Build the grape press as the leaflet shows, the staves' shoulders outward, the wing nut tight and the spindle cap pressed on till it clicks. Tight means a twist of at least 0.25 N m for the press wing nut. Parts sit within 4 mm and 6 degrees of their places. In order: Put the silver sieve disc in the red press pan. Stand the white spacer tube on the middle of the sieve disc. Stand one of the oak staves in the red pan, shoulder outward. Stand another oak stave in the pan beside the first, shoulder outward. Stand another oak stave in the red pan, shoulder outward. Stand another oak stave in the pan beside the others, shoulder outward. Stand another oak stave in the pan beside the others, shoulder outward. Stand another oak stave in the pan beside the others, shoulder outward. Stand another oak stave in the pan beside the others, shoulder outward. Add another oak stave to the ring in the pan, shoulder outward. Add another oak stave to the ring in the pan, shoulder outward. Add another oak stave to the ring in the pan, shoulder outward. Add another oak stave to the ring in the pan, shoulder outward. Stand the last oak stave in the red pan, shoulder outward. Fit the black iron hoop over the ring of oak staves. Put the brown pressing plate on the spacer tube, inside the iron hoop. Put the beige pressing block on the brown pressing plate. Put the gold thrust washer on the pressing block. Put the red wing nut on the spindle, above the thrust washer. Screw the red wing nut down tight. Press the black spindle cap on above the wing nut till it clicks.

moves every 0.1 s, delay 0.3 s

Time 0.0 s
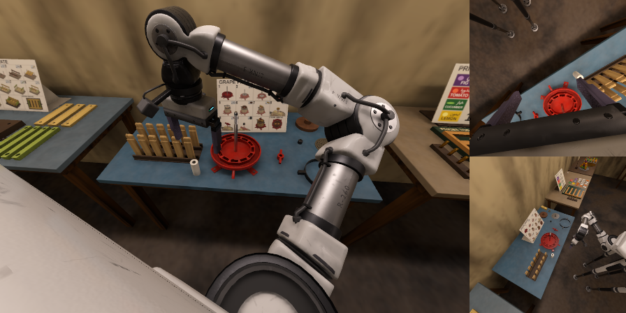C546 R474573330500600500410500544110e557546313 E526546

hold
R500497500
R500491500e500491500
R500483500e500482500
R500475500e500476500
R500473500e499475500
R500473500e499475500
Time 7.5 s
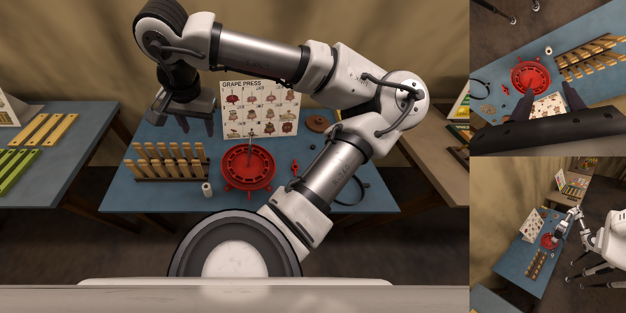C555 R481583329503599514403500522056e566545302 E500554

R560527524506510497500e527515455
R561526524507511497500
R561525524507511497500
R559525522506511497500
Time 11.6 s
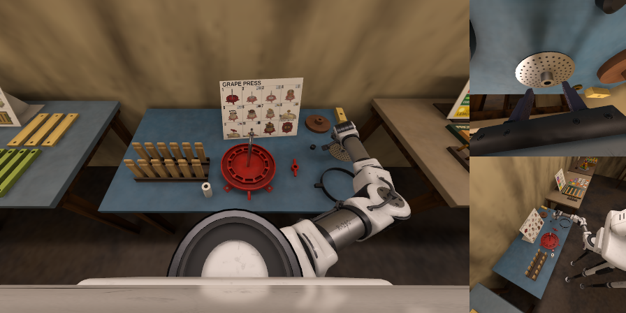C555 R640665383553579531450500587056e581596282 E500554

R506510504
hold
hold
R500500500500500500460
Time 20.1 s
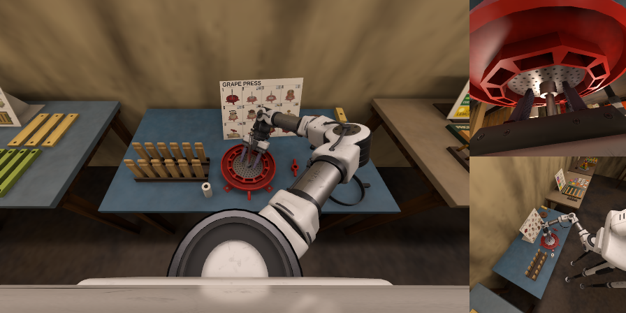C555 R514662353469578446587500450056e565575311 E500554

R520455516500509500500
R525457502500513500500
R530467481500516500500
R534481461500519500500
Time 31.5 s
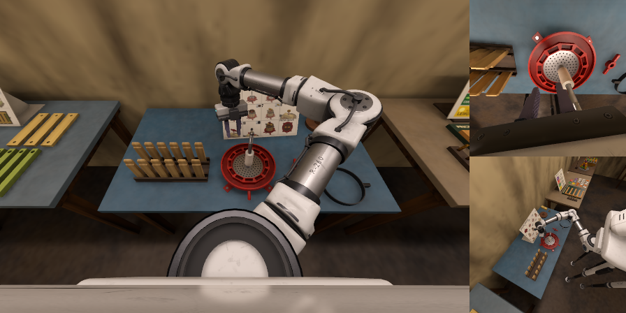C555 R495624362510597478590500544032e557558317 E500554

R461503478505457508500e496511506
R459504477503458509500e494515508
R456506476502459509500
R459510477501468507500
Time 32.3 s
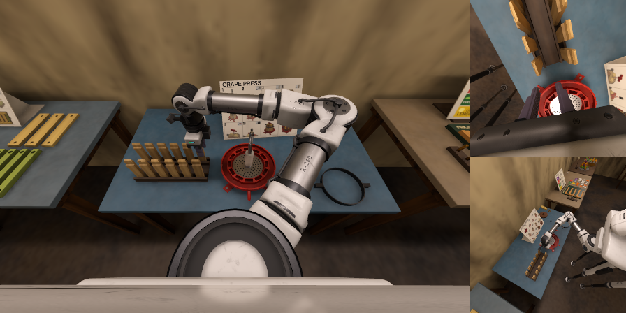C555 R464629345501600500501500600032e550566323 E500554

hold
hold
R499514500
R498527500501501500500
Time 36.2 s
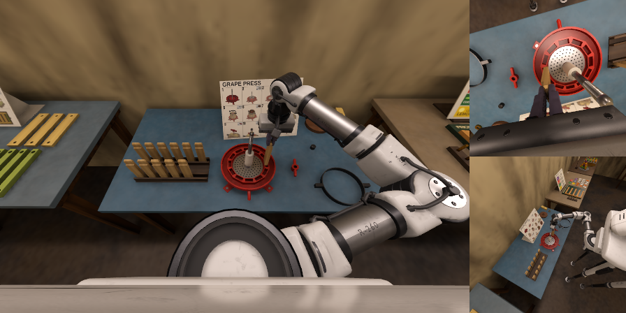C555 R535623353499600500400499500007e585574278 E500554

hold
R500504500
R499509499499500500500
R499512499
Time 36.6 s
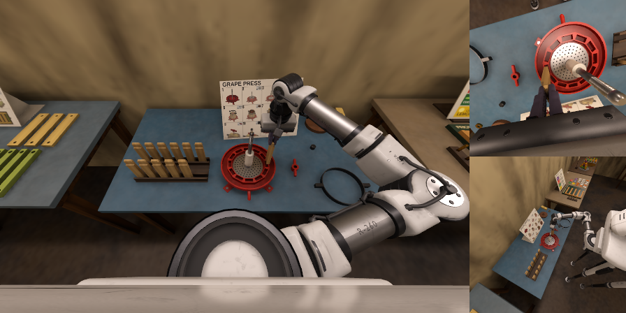C555 R535624354500600500400500500007e584574279 E500554

R500512500
R500512500
R500513500
R500513499e500510499
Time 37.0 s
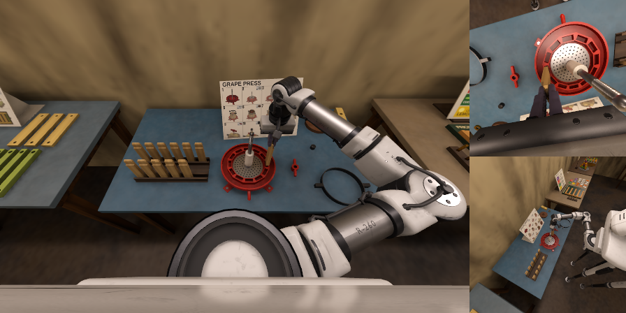C555 R535627354500600499400500500007e584575279 E500554

R501511499
R501506499
hold
hold
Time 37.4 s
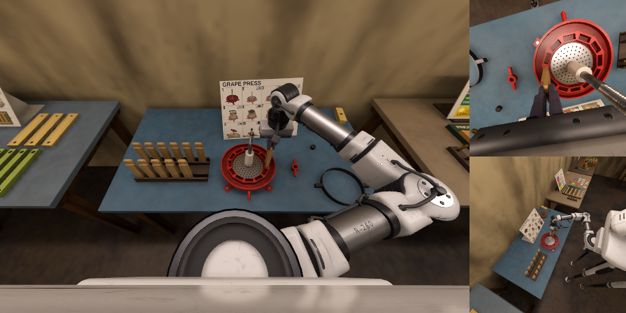C555 R535632354500600499400500500007e584579278 E500554

hold
R500501500499500500525
R500500500
hold
R500497500
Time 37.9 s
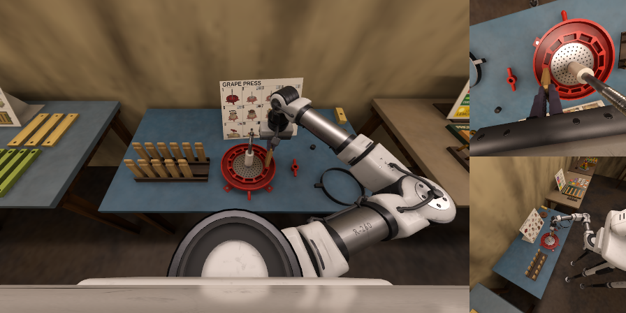C555 R535633354500600500400500500007e585579278 E500554

R499487500500502499500
R497475502500507499500
R492471505500520500500
R487474510500534500500
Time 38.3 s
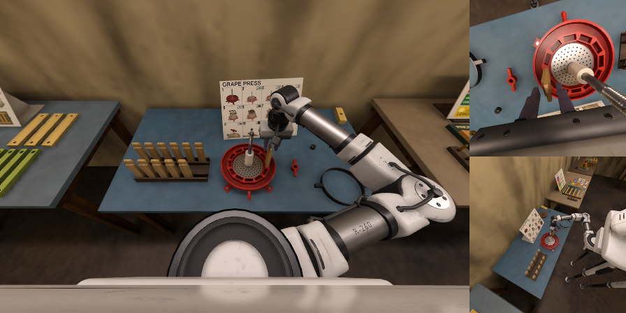C555 R535632354500600499400500500032e584579278 E500554

R482481515500543500500
R479487520500545500500
R478493520500545500500
R479497520500544500500
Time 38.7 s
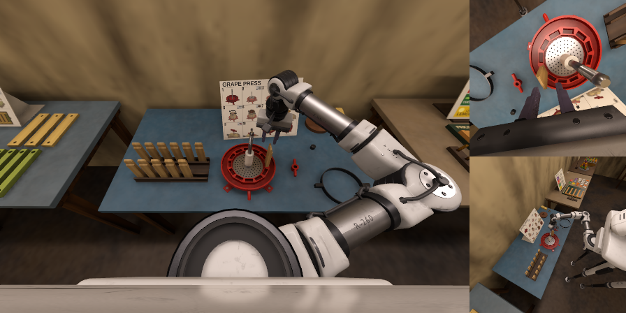C555 R530621357500600499408501540032e582571284 E500554

R480500519501545500500
R480503519501545500500e487500522
R480503518501545500500
R480503518500545500500
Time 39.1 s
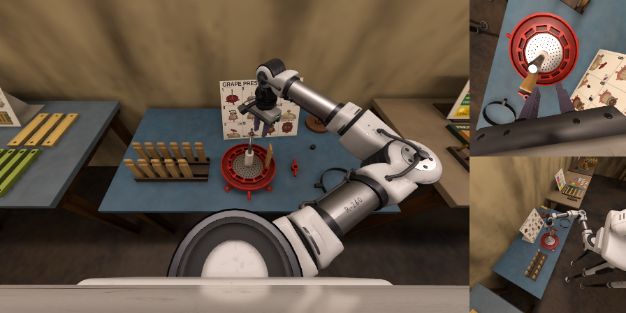C555 R522619365500600499448501586032e577568294 E500554

R480502516500545500500
R480503515500544500500
R480503513501544500500
R479503511501545500500
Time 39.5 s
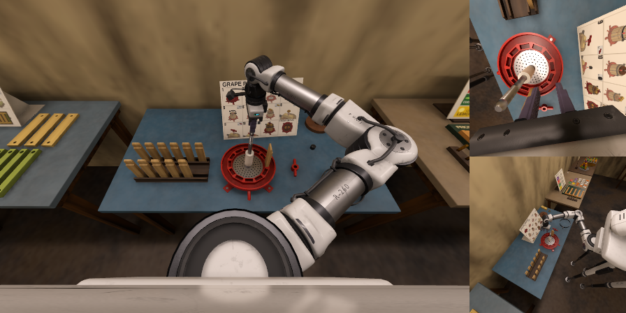C555 R514620372500600499508501600032e571567303 E500554

R478503508500545500500
R477504506500545500500
R476504506500545500500e486501515
R476503506500545500500
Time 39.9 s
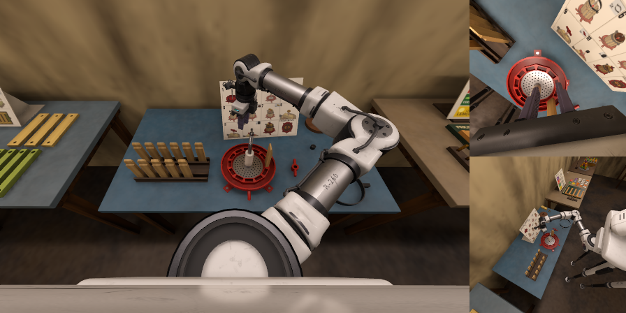C555 R506621377500600500565501576032e566566309 E500554

R475503503500545500500
R475504500500544500500
R475504497500544500500
R476503496500545500500
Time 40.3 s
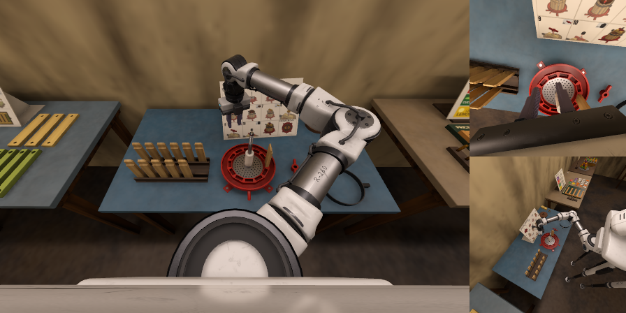C555 R496623379500600500597501524032e560566315 E500554

R475504494500545500500
R475505491500545500500
R474505489500545500500
R474503488500545500500e489499508
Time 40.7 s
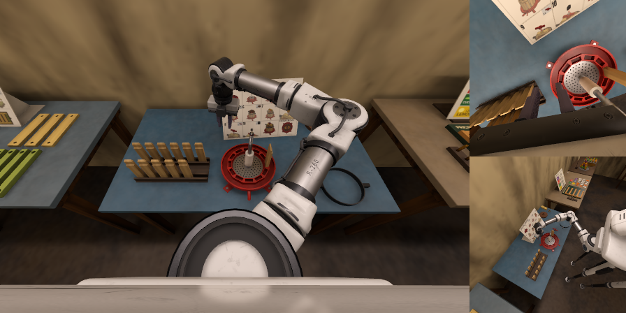C555 R486625377500600500593500464032e555564319 E500554

R473503488500545500500
R472504488500545500500
R470505487500544500500
R468507485500541500500
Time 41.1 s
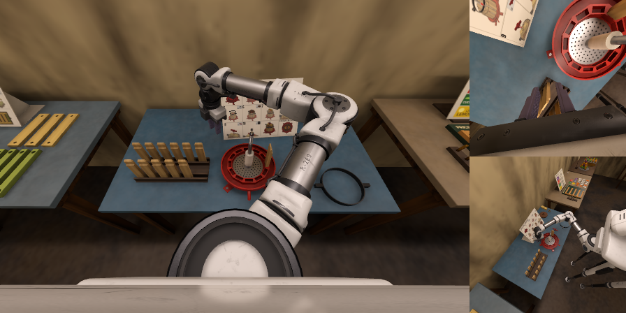C555 R475626373500600500555500416032e551563322 E500554

R469511486500527501500
R472513488500512501500
R483509493
R493503497
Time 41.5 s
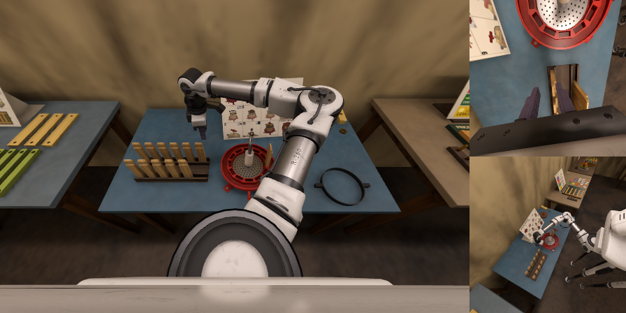C555 R463629367500600501505501400032e544562327 E500554

hold
R500500500
hold
R500508501500501500500
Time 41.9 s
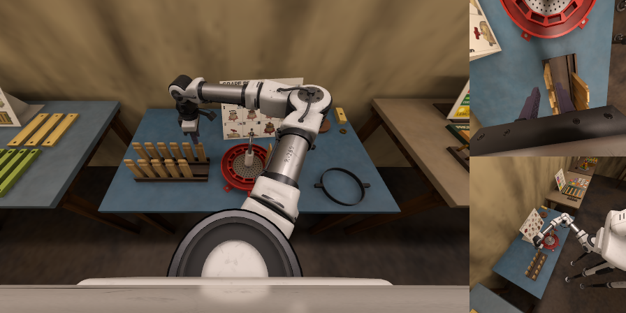C555 R459631365499600501502501400032e541563328 E500554

R502521501500502499500
R502528501499502499500
R502525502
R501516502
hold
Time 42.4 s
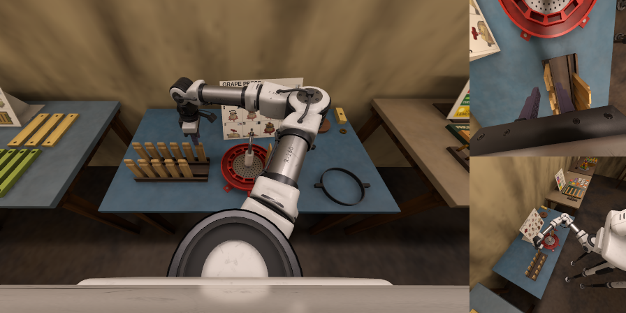C555 R459636365500600500501500400032e540566329 E500554

hold
hold
R500500500500500500468
hold
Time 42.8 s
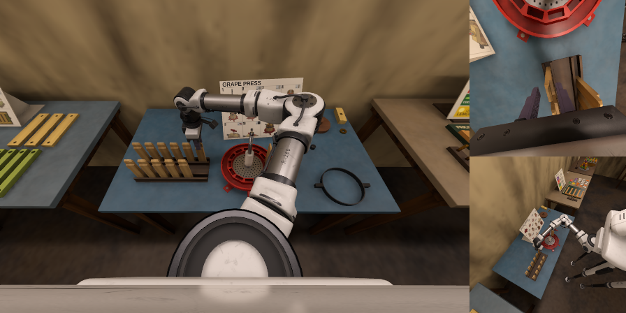C555 R459642366500600500500500400032e540568329 E500554

hold
hold
hold
hold
hold
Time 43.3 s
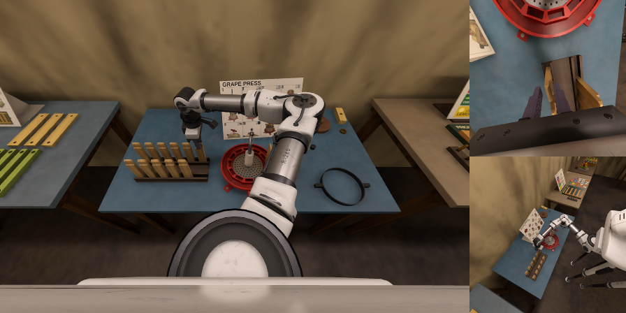C555 R459642366500600500500500400009e540568329 E500554

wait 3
R499487500
R500472501500498500500
R509460504501488500500
R521459507500476500500e516486489
R536465512500464500500
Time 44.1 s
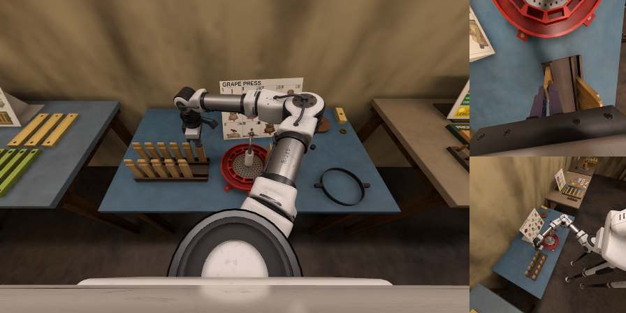C555 R459639366500600500500500400007e540565329 E500554

R547475516499458500500
R553484516500455500500
R554489513500455500500
R554492508500454500500
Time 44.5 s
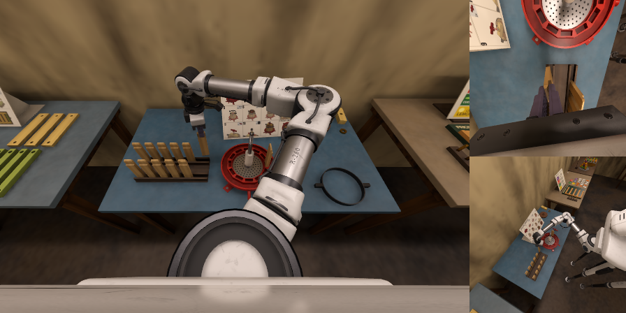C555 R469624369500600500536500407007e549561323 E500554

R553492504500454500500
R553492499500454500500
R554492495500454500500
R554491490500454500500
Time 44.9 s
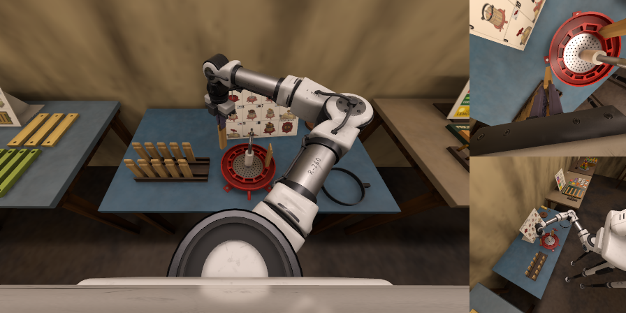C555 R491619374500600500584500446007e561562314 E500554

R555493486500455500500
R555499483500456500500
R553508482500460500500e525515463
R541518485500474499500
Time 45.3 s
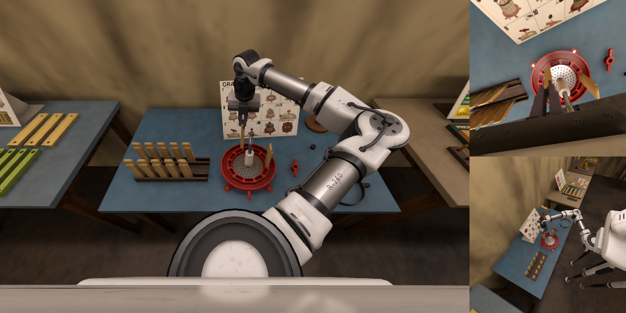C555 R512616371499600500600501506007e572563301 E500554

R526523490
R511518495
hold
R500500500500500500500
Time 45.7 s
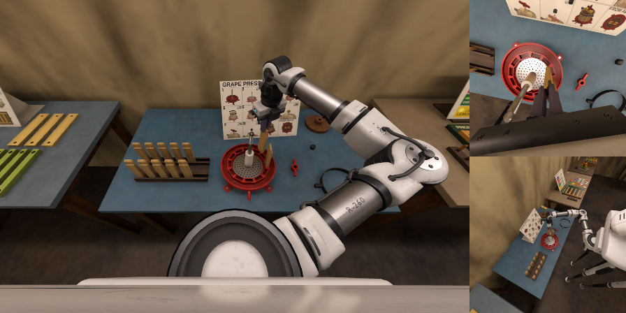C555 R531621365500600500587500549007e580569289 E500554

hold
hold
R498505500500499501500
R497510499
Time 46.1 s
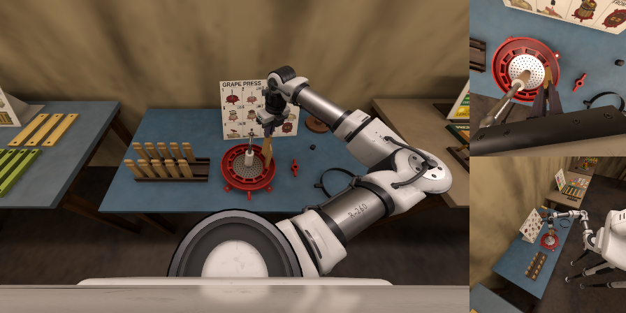C555 R533624364500600500587500549007e580570288 E500554

R498514499
R500514499
R501515499
R500514499
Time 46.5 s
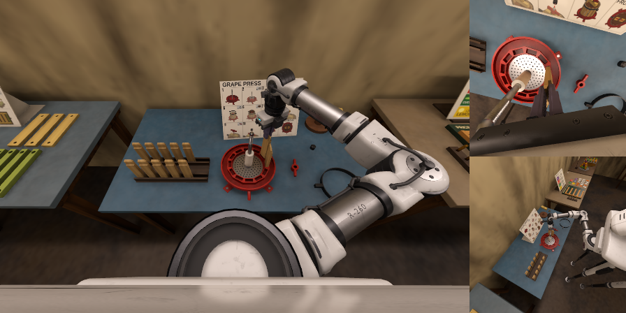C555 R532627364499600500586501550007e581572288 E500554

R500510500500500500500
R500504500
hold
hold
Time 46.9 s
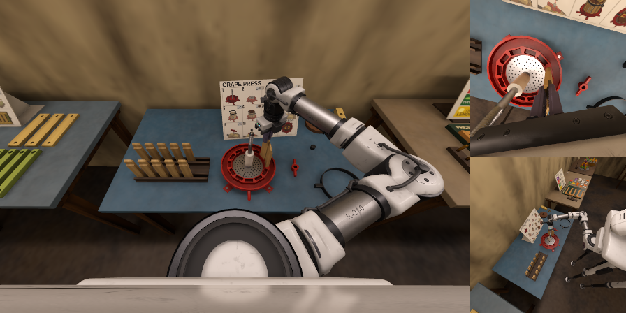C555 R532632364499600500587501550007e581574287 E500554

R500501500500500500525
R500500500
hold
R500498500
R500487500
R497476501500499500500
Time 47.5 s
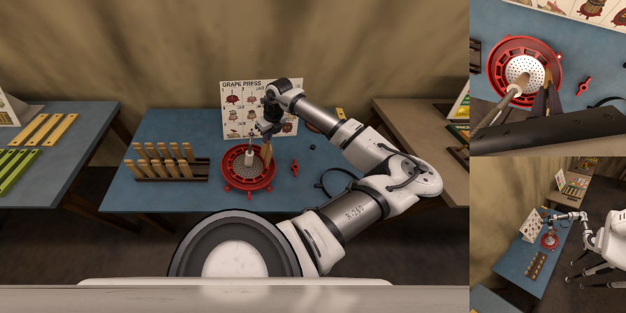C555 R532632364499600500587501550019e581574287 E500554

R486476505500495500500
R471485509500490500500
R454494511500485500500
R442499509500481500500
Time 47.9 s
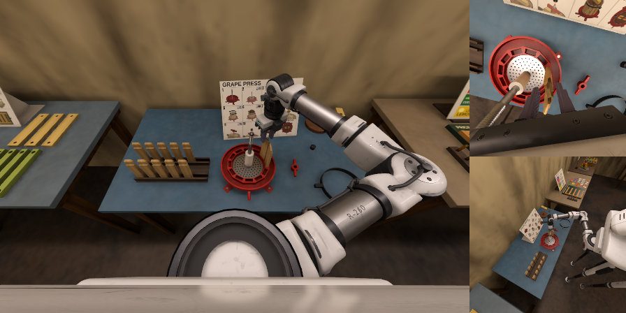C555 R531626364499600500586501551032e580571289 E500554

R436502501500477500500
R435504491500475500500e476505533
R436505482500475500500
R438506478500475500500
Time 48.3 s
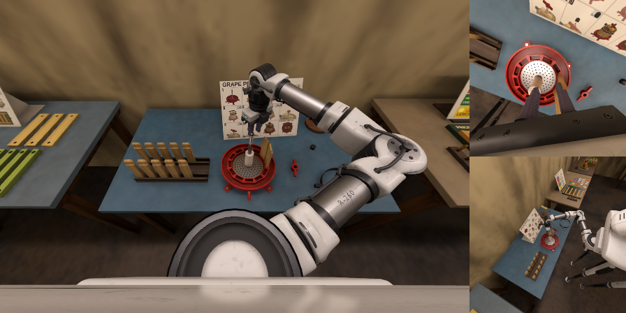C555 R512624368499600500573501569032e572569302 E500554

R440506476500474500500
R441504475500474500500
R440502476500475500500
R440502476500477500500
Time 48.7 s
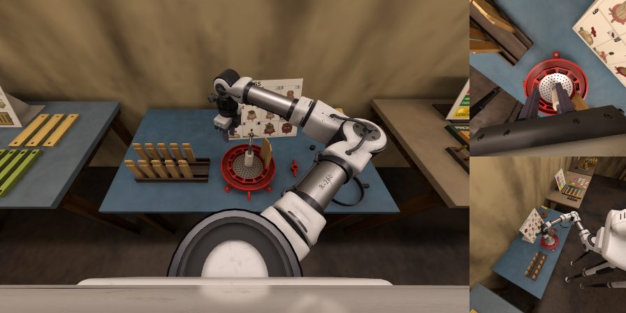C555 R487627361500600500544500590032e562571314 E500554

R439504476500479500500
R441507476500482500500e456504527
R453510480500489500500e462508521
R468512486
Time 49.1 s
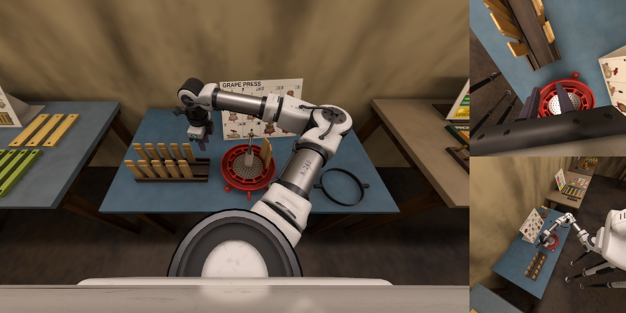C555 R463628351500600500512500599032e547571326 E500554

R484508493
hold
R500501500
hold
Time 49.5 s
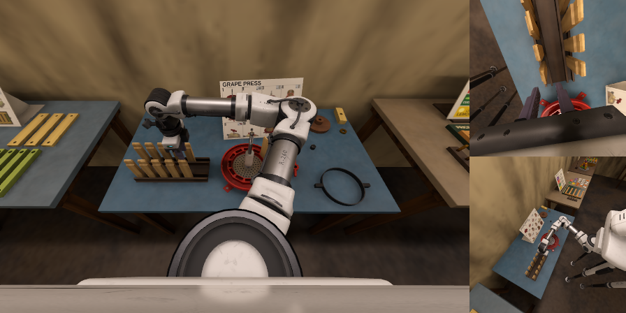C555 R446631344501600500499500600032e535573332 E500554

hold
R500514499500501501500
R500527498
R500531498
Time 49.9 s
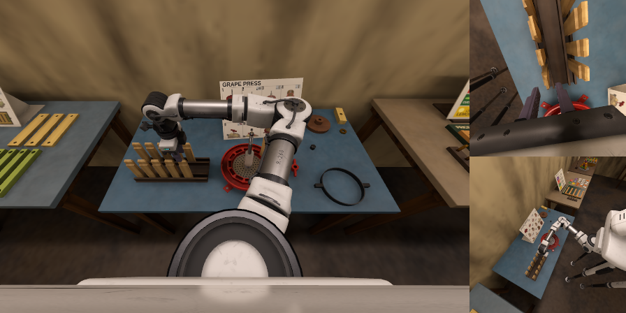C555 R445632344501600500499500600032e535573332 E500554

R500523499
R500513499
hold
hold
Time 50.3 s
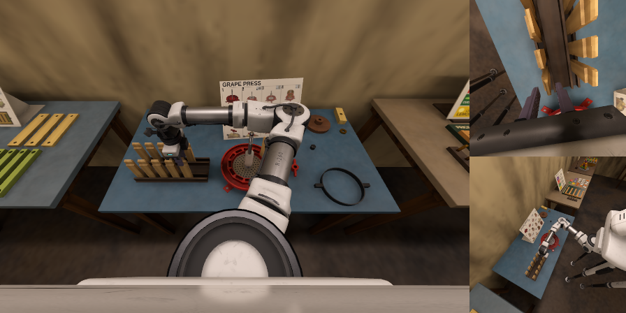C555 R445641343500600500500500600032e535578332 E500554

R500500500500501500468
hold
R500500500500500500500
hold
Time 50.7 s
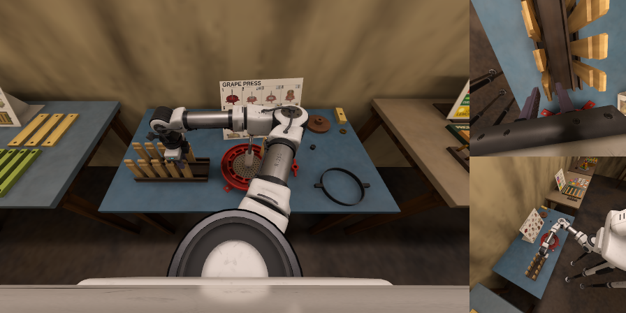C555 R445643343500600500500500600032e535579332 E500554

hold
hold
hold
hold
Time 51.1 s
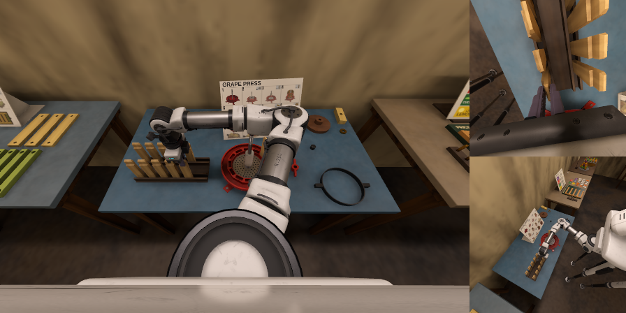C555 R445643343500600500500500600007e535579332 E500554

R499486500
R500471499
R506460497500496500500
R517460494500490500500
R534468490500485500500
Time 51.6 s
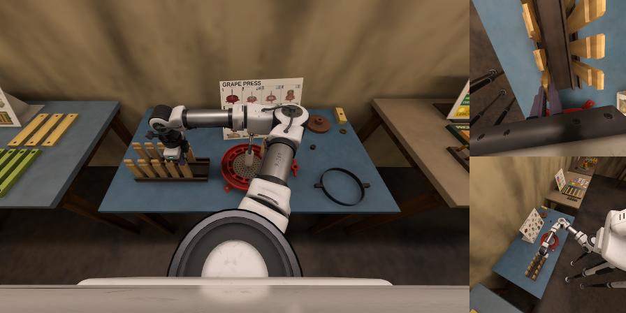C555 R445638343500600500500500600007e535576332 E500554

R550479486500481500500e548495472
R562488484499478500500e557502462
R567494485499476499500e558506455
R568496488499475499500
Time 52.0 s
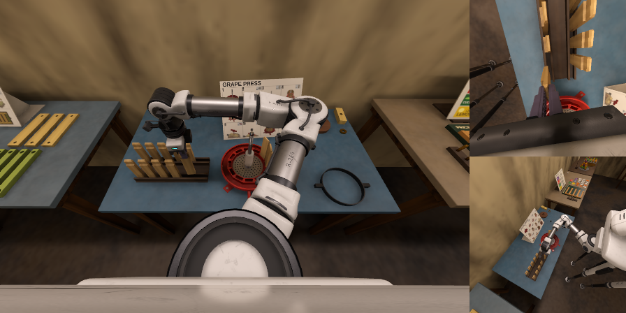C555 R455626340499600500485499599007e542570328 E500554

R567497492500474499500
R568497500500474499500
R567496507500474499500
R567496511500475499500
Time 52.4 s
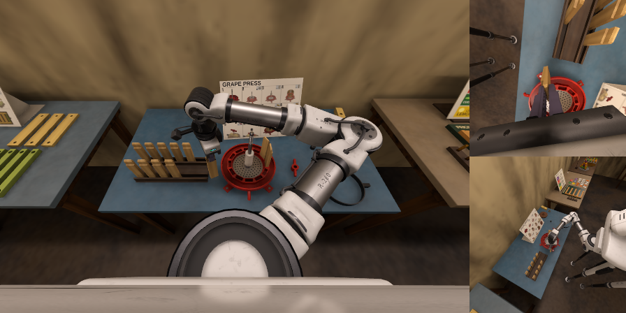C555 R484622334500600500450500586007e570572305 E500554

R566497513500477499500
R566497516500479500500
R563497518500482500500e512489464
R550503516500489499500e509488473
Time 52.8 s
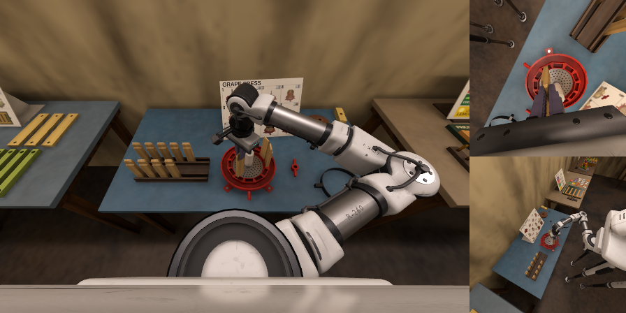C555 R511621338500600500423500564007e582574284 E500554

R535508511
R517509506
hold
hold
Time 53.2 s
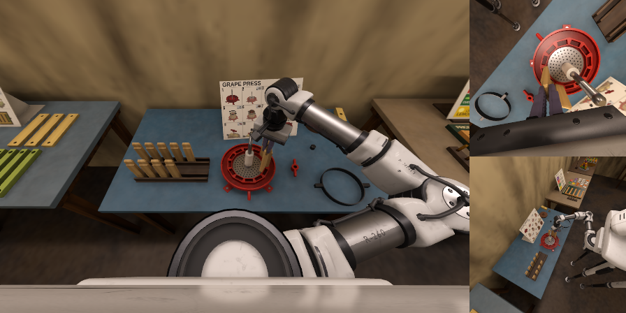C555 R531622344500600500414500551007e586572273 E500554

hold
hold
R499504499499499501500
R499509498
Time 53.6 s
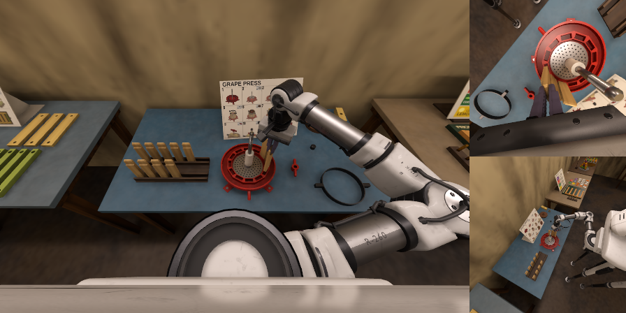C555 R533623344501600500414500551007e586573272 E500554

R499512498499499501500
R500512499
R500513499
R500513498
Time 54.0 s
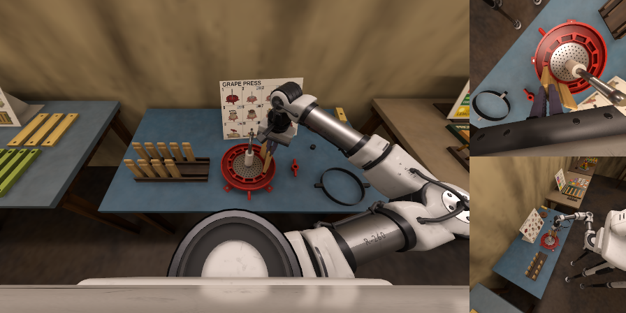C555 R532626344500600499413500550007e586574272 E500554

R499513498
R499513498
hold
R500503499
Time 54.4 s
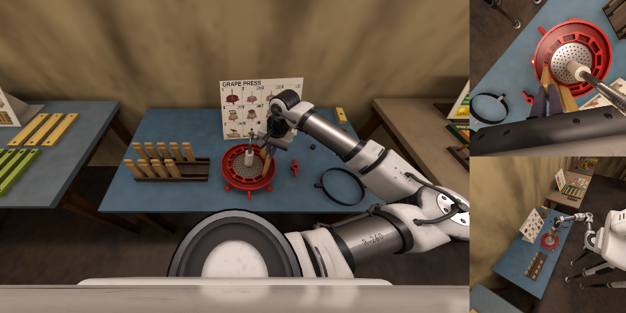C555 R532631343500600500413500550007e587577271 E500554

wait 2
R499501499499500500525
R499500500
hold
R500498500
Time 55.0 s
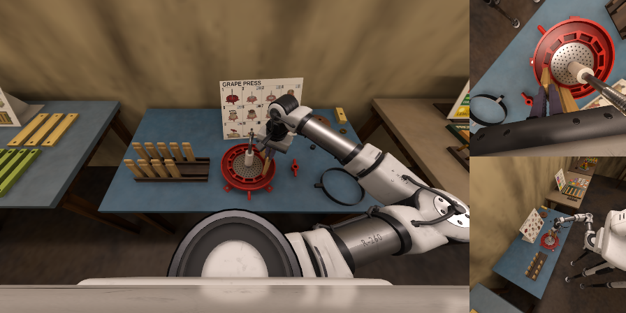C555 R533633343500600500413500550007e587578271 E500554

R499485499
R497471499500502501500
R485464497500505500500
R469468494500508500500
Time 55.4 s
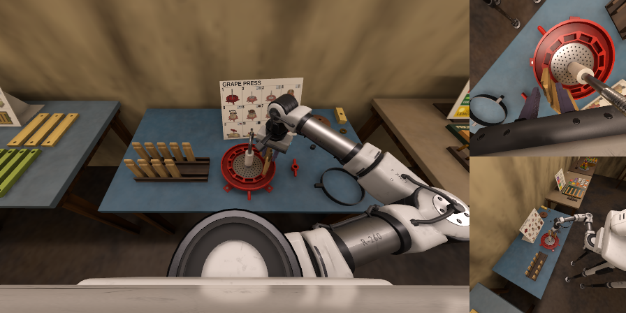C555 R532632343500600499413500550032e587577271 E500554

R449480490500511500500
R437493488499513500500
R429502493499514500500
R427504501500515500500
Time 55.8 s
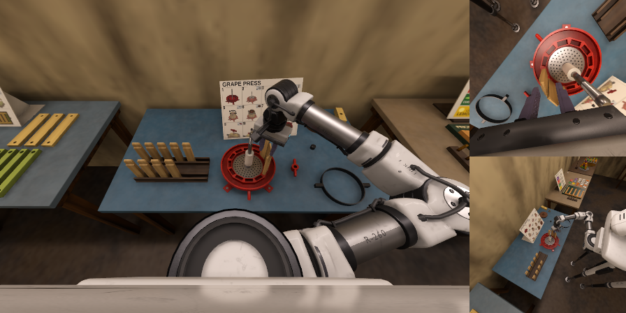C555 R524619342500600500417500556032e585569277 E500554

R426506508500516500500e462496564
R426507512500517500500
R426508514500517501500
R427507514501518501500
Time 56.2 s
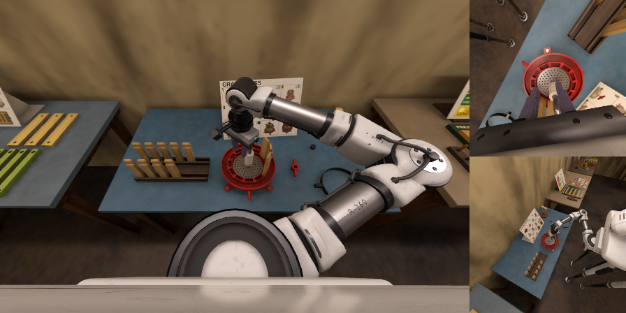C555 R496619340500600499430501572032e573565300 E500554

R428506515501518500500
R428505516501517500500
R428505518500517500500
R429506520500517501500
